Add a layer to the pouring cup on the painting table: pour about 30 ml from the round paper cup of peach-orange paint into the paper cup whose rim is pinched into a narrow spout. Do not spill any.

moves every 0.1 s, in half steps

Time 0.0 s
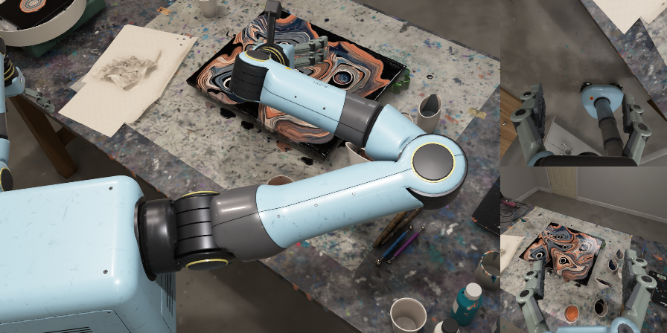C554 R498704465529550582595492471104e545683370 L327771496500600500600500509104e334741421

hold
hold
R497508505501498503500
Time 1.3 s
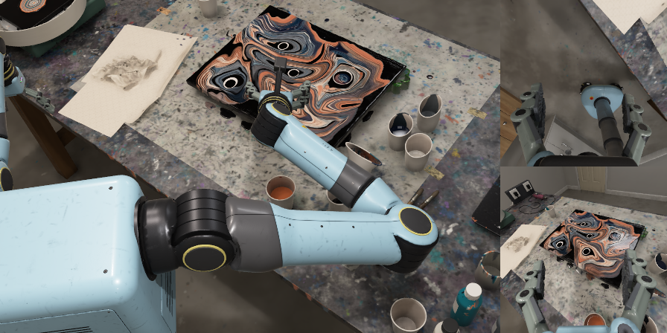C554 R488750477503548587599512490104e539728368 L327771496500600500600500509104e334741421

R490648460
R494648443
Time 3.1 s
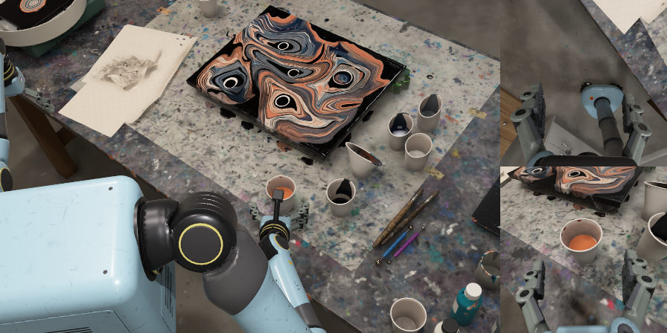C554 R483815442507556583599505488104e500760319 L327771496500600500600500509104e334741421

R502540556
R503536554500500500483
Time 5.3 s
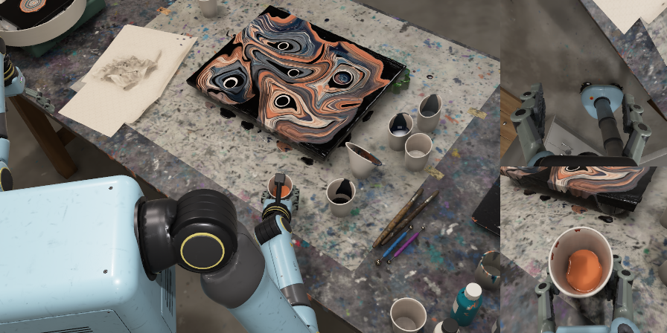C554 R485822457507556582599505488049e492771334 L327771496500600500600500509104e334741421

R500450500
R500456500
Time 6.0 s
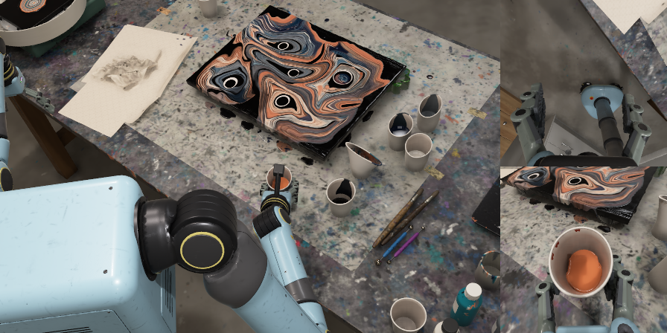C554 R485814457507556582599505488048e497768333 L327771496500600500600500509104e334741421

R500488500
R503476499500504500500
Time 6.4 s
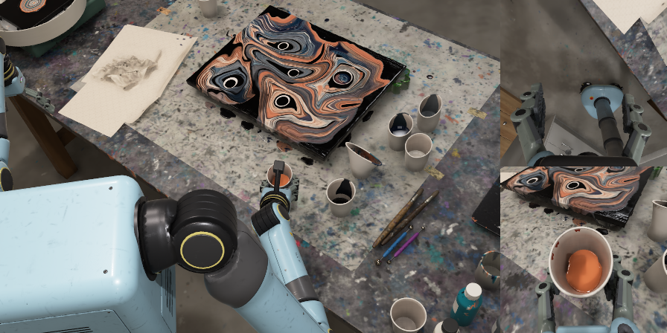C554 R485809457510556582599505484048e498768334 L327771496500600500600500509104e334741421

R525450502500530500500
R534458503501536498500
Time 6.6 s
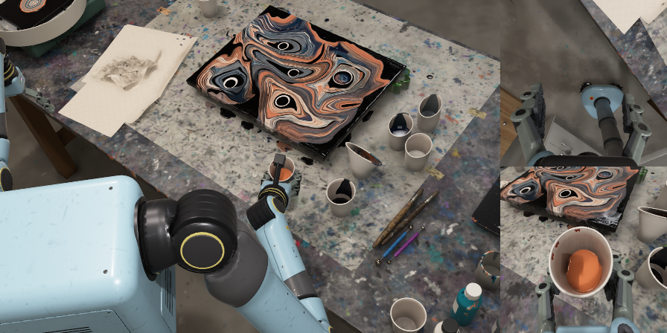C554 R487805457515557581597506478048e498768335 L327771496500600500600500509104e334741421

R538470503501538498500
R538480503500540500500
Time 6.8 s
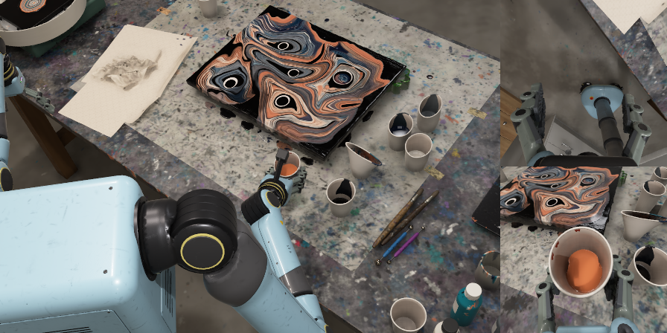C554 R491801458526557578593505465049e496770337 L327771496500600500600500509104e334741421

R538486503500540500500
R538490503500540500500
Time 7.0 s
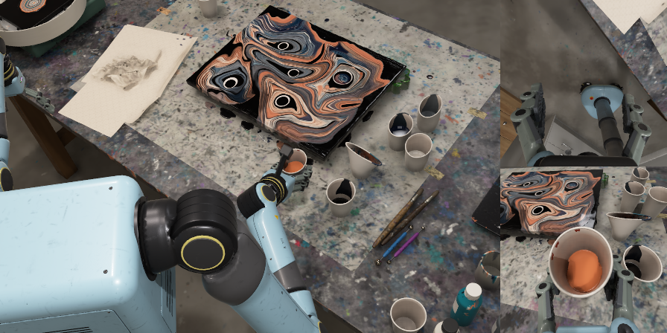C554 R496799458539557572586506449049e493772340 L327771496500600500600500509104e334741421

R537494502502540501500
R534498503503540502500
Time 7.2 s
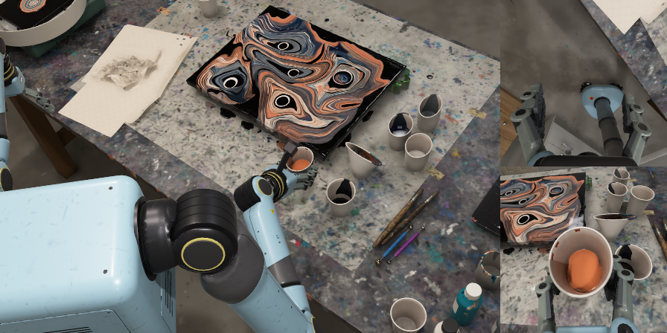C554 R499799458547557568580506440049e489774344 L327771496500600500600500509104e334741421

R532500502504540505500
R529500502505540508500
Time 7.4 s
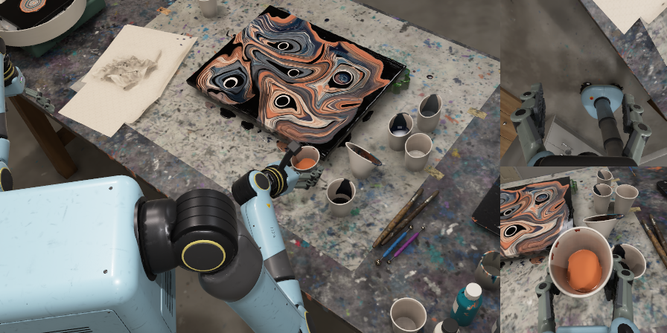C554 R504799459557557559567509427049e486776348 L327771496500600500600500509104e334741421

R528498504505538510500
R528500504505536510500
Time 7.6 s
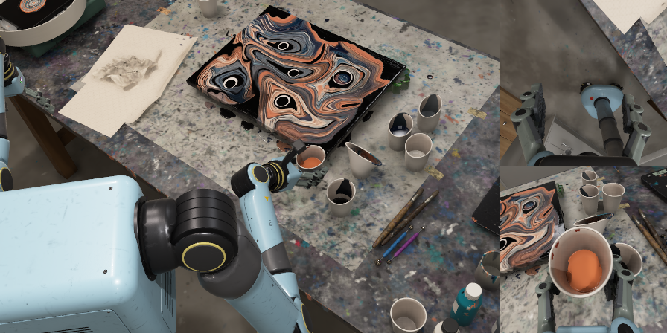C554 R507799459563558552556513418049e485777352 L327771496500600500600500509104e334741421

R527500506507536512500
R526500507507536514500
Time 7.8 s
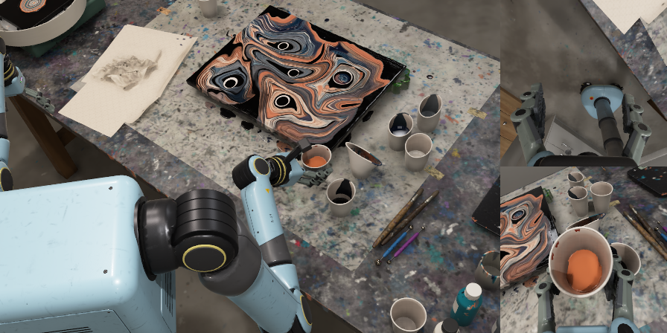C554 R510799460567560545544517412049e485777357 L327771496500600500600500509104e334741421

R523498508506536516500
R523498508506534516500
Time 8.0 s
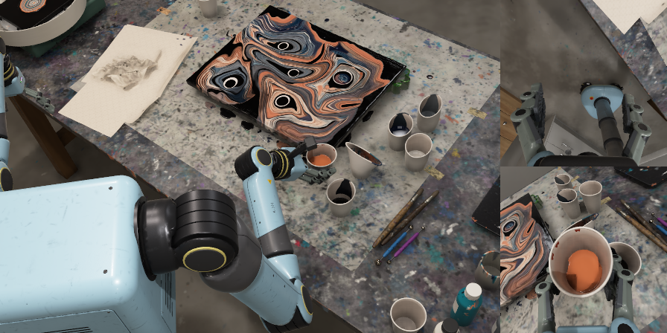C554 R512799461568563537531522407049e486777362 L327771496500600500600500509104e334741421

R521500511505534518500
R520500513506532520500
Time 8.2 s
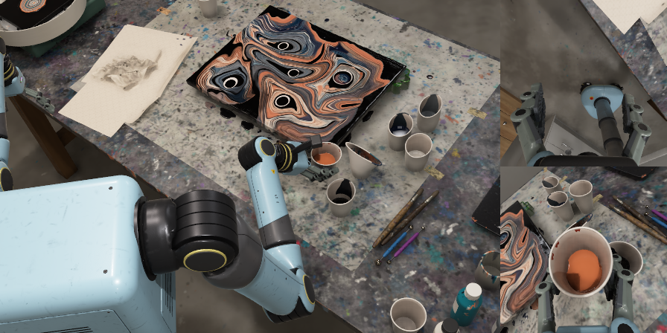C554 R515799462569566530517525405049e488776368 L327771496500600500600500509104e334741421

R519498515506532520500
R518500516506532520500
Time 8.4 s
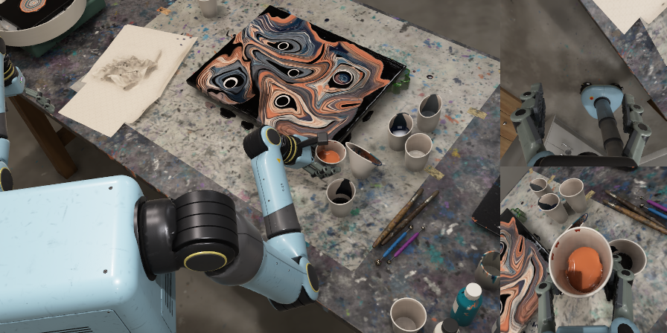C554 R517799463567570525507528404049e490774373 L327771496500600500600500509104e334741421

R517500518505530522500
R516500520505528525500
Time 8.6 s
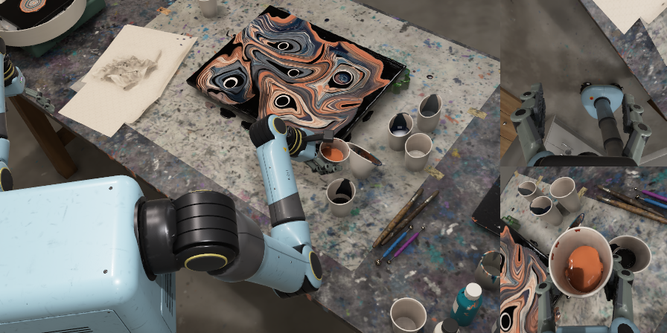C554 R519800465564574519493530405049e492772379 L327771496500600500600500509104e334741421

R514498523505528525500
R510498525504528527500
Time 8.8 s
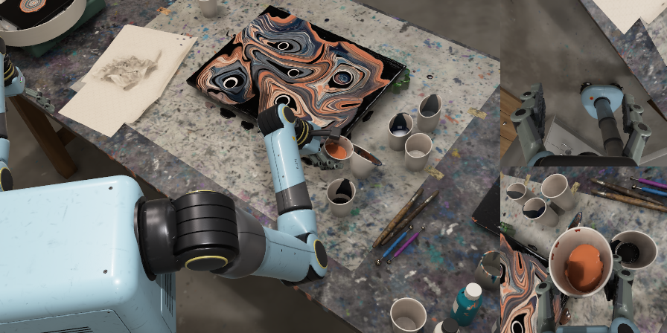C554 R521800468557581512477530407049e495769384 L327771496500600500600500509104e334741421

R509500527503526528500
R511500531503526528500
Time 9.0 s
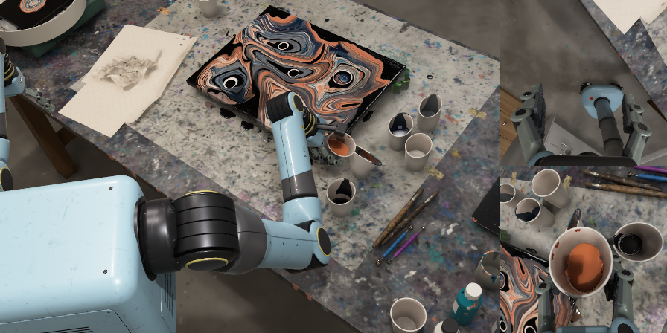C554 R521800470552585509468529410049e497766389 L327771496500600500600500509104e334741421

R512500536503526528500
R513502542501522527500
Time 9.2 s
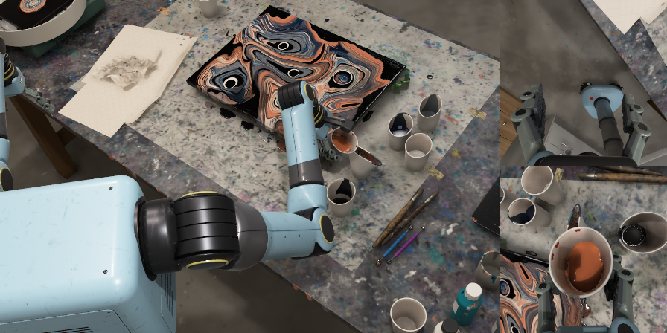C554 R523800475541591504453524415049e499763395 L327771496500600500600500509104e334741421

R515504550502516523500
R520504554502512516500
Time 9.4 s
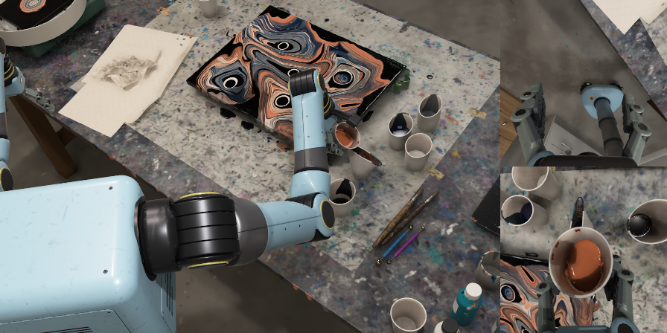C554 R525801480532595501446520418049e500759401 L327771496500600500600500509104e334741421

R517504544502506508500
R509504527
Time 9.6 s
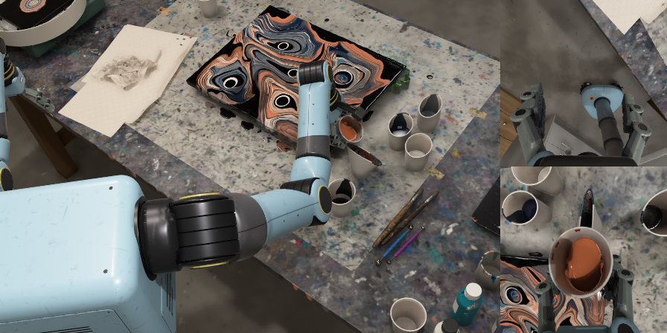C554 R527802486528596500442517420049e499755407 L327771496500600500600500509104e334741421

R504500512
hold
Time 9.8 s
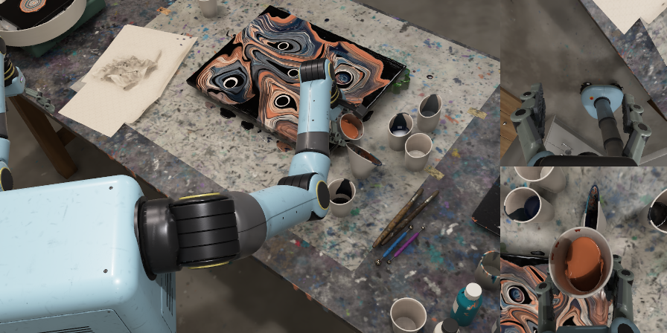C554 R527802487528596501442518420049e498754409 L327771496500600500600500509104e334741421

hold
hold
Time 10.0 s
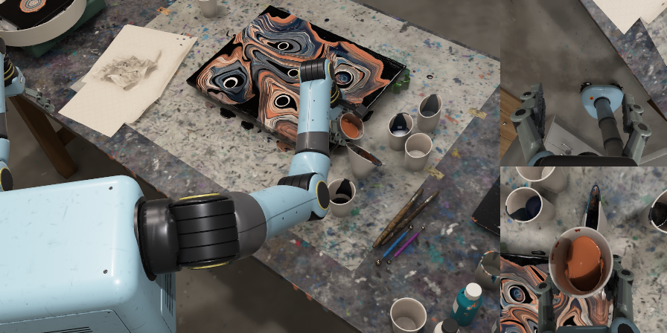C554 R527802487529596501443518420049e498754408 L327771496500600500600500509104e334741421

hold
hold
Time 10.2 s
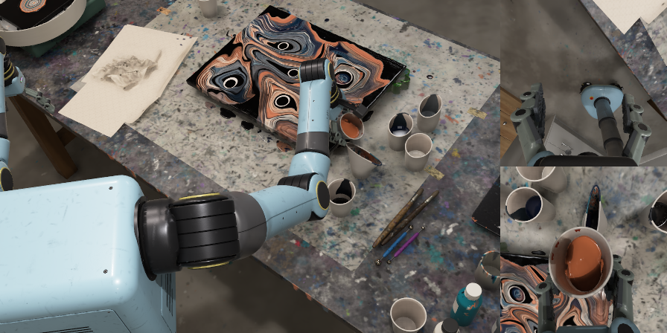C554 R527802487529596501443518420049e498754408 L327771496500600500600500509104e334741421

hold
hold
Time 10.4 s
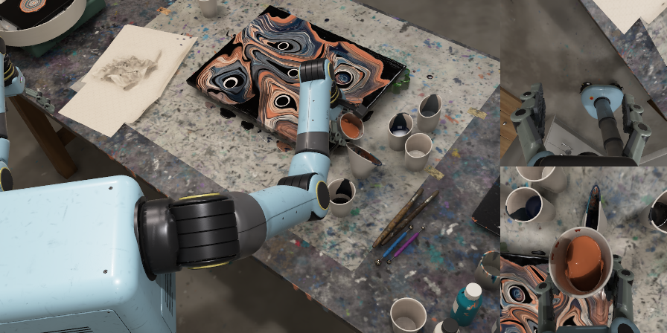C554 R527802487529596501443518420049e498754408 L327771496500600500600500509104e334741421

hold
hold
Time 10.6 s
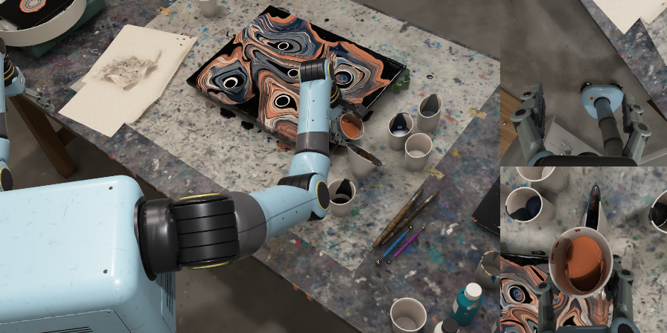C554 R527802487529596501443518420049e498754408 L327771496500600500600500509104e334741421

hold
hold
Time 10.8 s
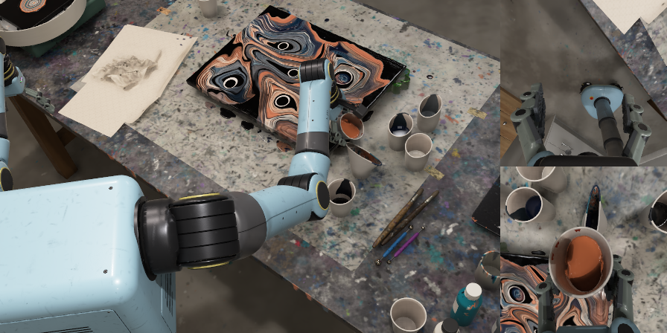C554 R527802487529596501443518420049e498754408 L327771496500600500600500509104e334741421

hold
hold
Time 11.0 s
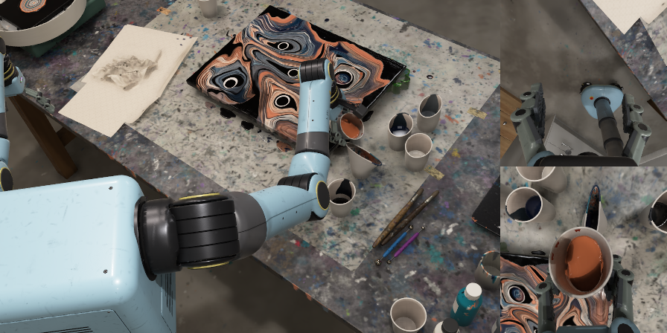C554 R527802487529596501443518420049e498754408 L327771496500600500600500509104e334741421

hold
hold
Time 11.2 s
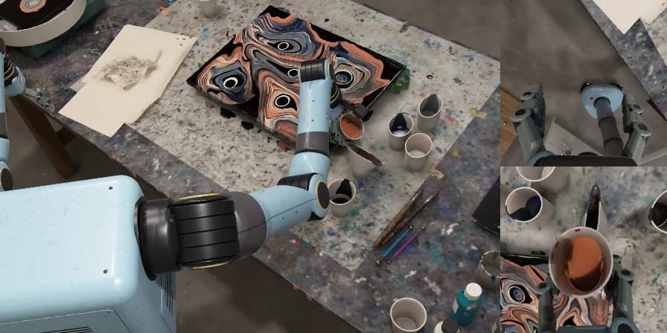C554 R527802487529596501443518420049e498754408 L327771496500600500600500509104e334741421

hold
hold
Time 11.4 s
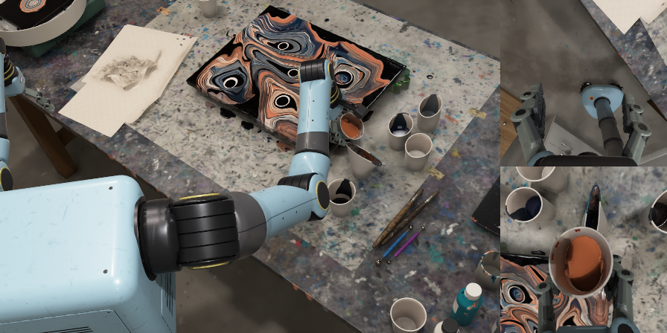C554 R527802487529596501443518420049e498754408 L327771496500600500600500509104e334741421

hold
hold
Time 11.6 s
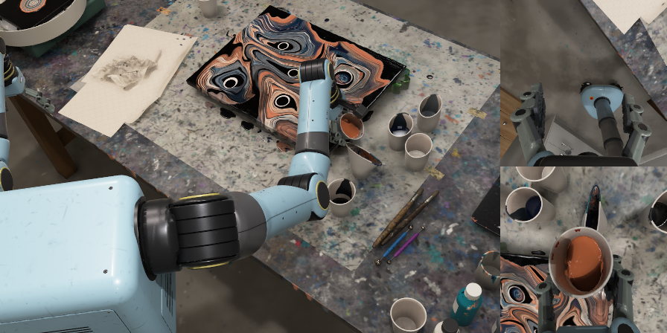C554 R527802487529596501443518420049e498754408 L327771496500600500600500509104e334741421

hold
hold
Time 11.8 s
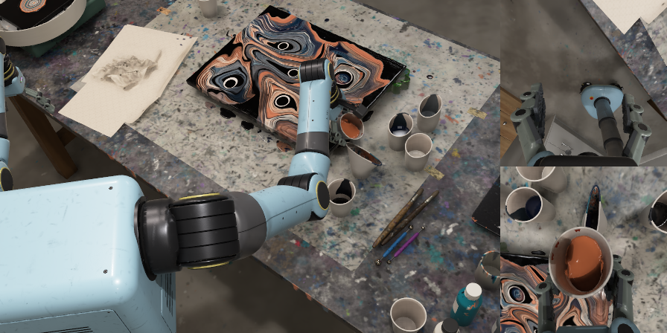C554 R527802487529596501443518420049e498754408 L327771496500600500600500509104e334741421

hold
hold
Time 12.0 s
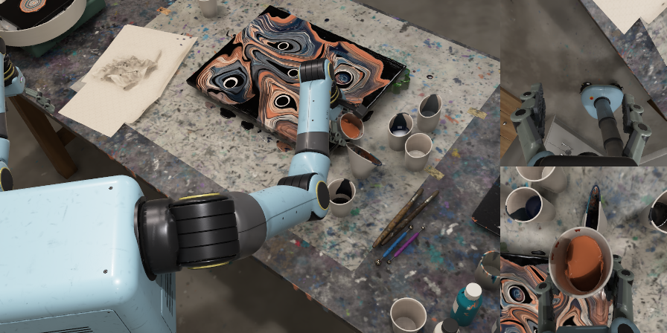C554 R527802487529596501443518420049e498754408 L327771496500600500600500509104e334741421

hold
hold
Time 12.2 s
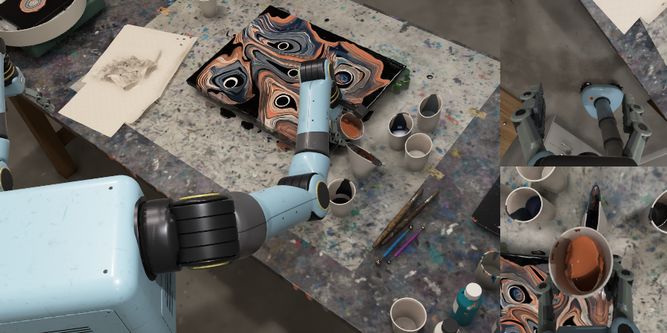C554 R527802487529596501443518420049e498754408 L327771496500600500600500509104e334741421

hold
hold
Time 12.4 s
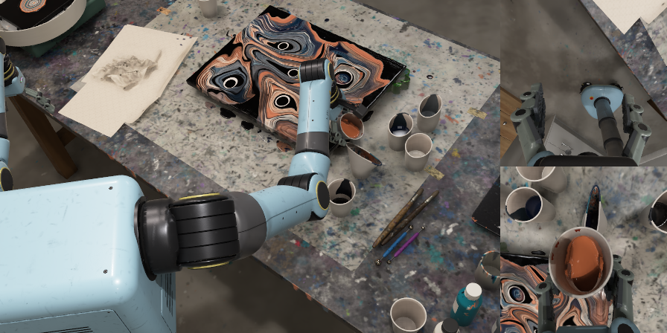C554 R527802487529596501443518420049e498754408 L327771496500600500600500509104e334741421

R500502500505500503500
R499506502507500507500
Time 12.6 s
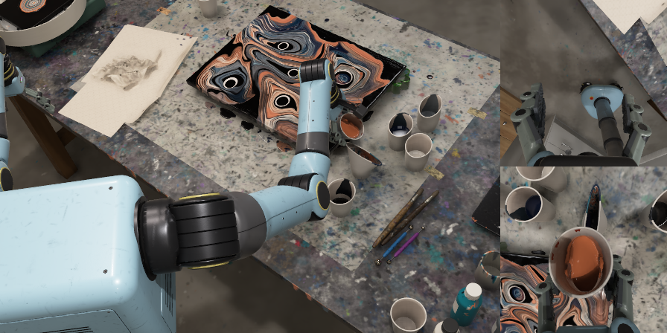C554 R527803487528596503443519420049e498754408 L327771496500600500600500509104e334741421

R499512502510502511500
R501512503513502513500
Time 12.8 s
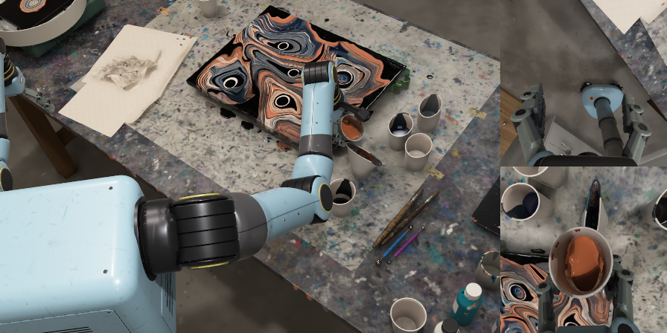C554 R527804488525597505442519421049e500755407 L327771496500600500600500509104e334741421

R501512503515502514500
R499510502516500515500
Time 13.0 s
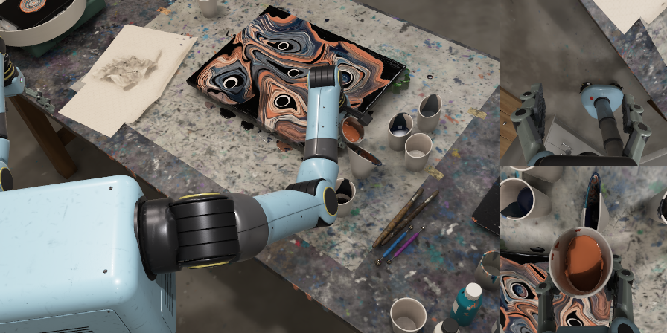C554 R527806488520598510440520423049e502755404 L327771496500600500600500509104e334741421

R499504502515500514500
R500500500515500514500
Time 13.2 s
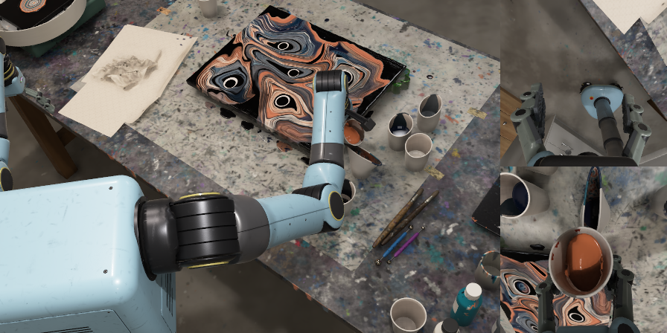C554 R527806488514598516439521424049e505755401 L327771496500600500600500509104e334741421

R500498500511500512500
R498498499509500508500
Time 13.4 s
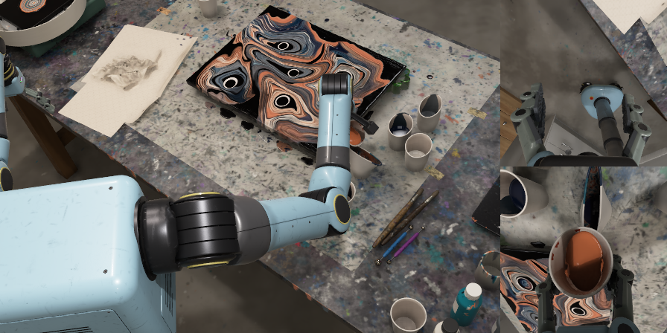C554 R527806489510597520438522425049e508755399 L327771496500600500600500509104e334741421

R498498499506500506500
R500498500505500503500
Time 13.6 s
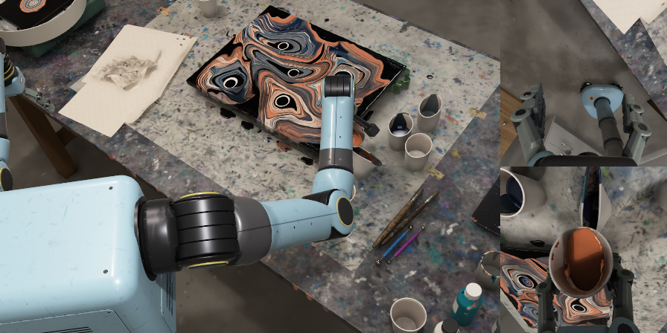C554 R527806489508597523437522425049e509755397 L327771496500600500600500509104e334741421

R500498500503500502500
R501498498502500504500
